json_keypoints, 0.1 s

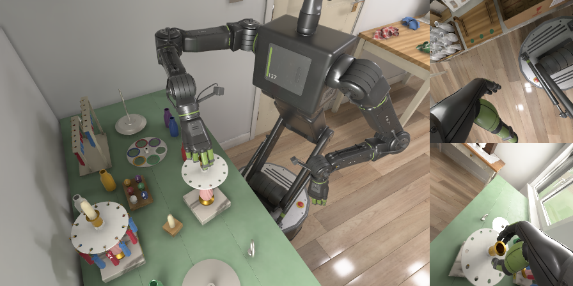R 504 9 1026, -1 -1 -100, 39 92 -1, 37, tips 15 21 125, 24 73 125, 6 73 126, -10 40 66, -21 39 59. L 84 268 698, -78 7 -62, -62 -19 76, 96, tips 15 12 123, 21 -106 124, 4 -106 125, -13 -107 122, -28 -104 102. Base. Camera 830 400 1630, -48 -49 -73, -71 70 -1
{"right": {"points": [504.9, 10.4, 1145.5, 492.9, -17.4, 1026.0, 515.3, 35.1, 1025.1], "thumb": [14.7, 20.7, 124.7], "index": [24.0, 72.5, 124.9], "middle": [6.0, 72.9, 125.5], "ring": [-9.9, 40.1, 65.6], "little": [-21.0, 38.7, 59.3]}, "left": {"points": [177.9, 260.3, 772.7, 48.3, 257.0, 741.9, 120.5, 279.6, 654.0], "thumb": [15.1, 12.0, 123.1], "index": [21.1, -105.7, 124.2], "middle": [4.0, -106.2, 125.3], "ring": [-12.5, -106.9, 121.5], "little": [-28.1, -104.4, 102.2]}, "base": [0.0, 0.0, 0.000]}

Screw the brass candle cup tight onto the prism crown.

{"right": {"points": [504.1, 10.1, 1146.5, 483.0, -12.0, 1027.0, 522.5, 29.5, 1026.1], "thumb": [14.8, 20.5, 124.7], "middle": [5.9, 72.2, 124.7], "ring": [-10.0, 40.0, 65.6], "little": [-20.9, 38.9, 58.6]}, "left": {"points": [178.3, 260.1, 772.8, 48.7, 256.9, 741.9, 120.9, 279.5, 654.0]}, "base": [-0.1, 0.0, 0.000]}
